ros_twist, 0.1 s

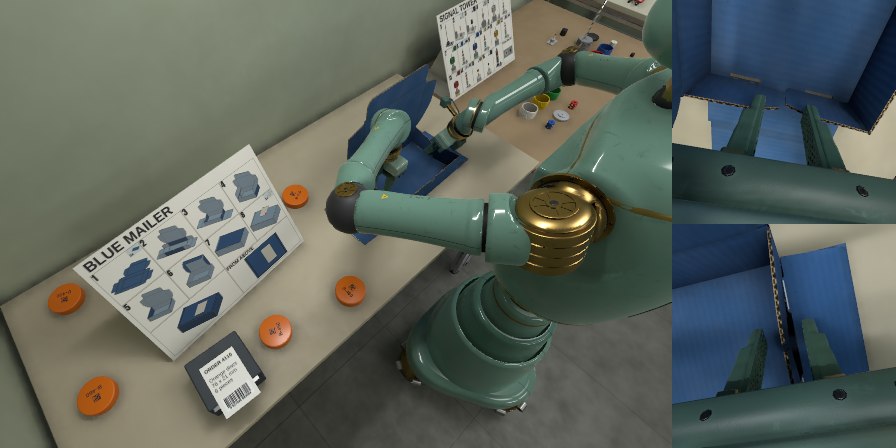R 476 -123 38, 47 1 -88, 3 -100 0, 35. L 461 126 70, 0 0 -100, -100 -4 0, 36. Base. Camera 54 664 868, 41 -37 -83, -67 -75 1

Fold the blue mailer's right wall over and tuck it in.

right_twist: {linear: {x: 0.009, y: -0.004, z: -0.027}, angular: {x: 0.01, y: -0.60, z: -0.04}}
right_gripper: {position: 0.035}
left_twist: {linear: {x: 0.008, y: -0.005, z: 0.024}, angular: {x: 0.00, y: 0.00, z: 0.00}}
left_gripper: {position: 0.036}
cmd_vel: {linear: {x: 0.000, y: 0.000}, angular: {z: 0.00}}
